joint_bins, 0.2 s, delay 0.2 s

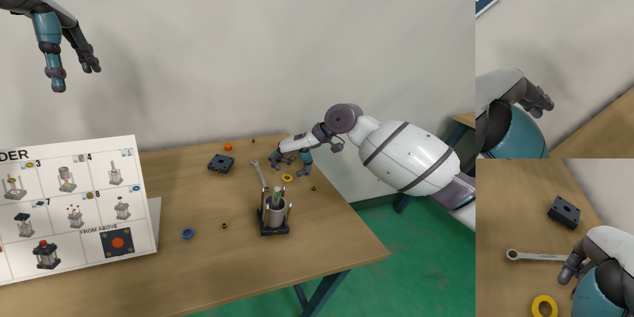R joints 80 51 -45 98 83 -71 -26, 753 -235 884, 0 0 -100, 49 87 0, 33, tips 23 21 138, 24 95 140, 9 54 93. L joints 99 41 -24 106 53 -116 31, 741 306 1233, 0 0 -100, -100 0 0, 119, tips 21 14 152, 30 -130 154, 6 -130 154. Torso joints 399. Base. Camera 234 -8 1363, 79 -7 -61, -9 -100 0

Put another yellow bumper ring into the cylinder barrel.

126 128 128 127 127 130 126 51 129 133 128 129 122 127 129 128 124 128 128 128 128 128 128 128 255 128 128 128 128 128 128 128 128 128 128 128 128 128
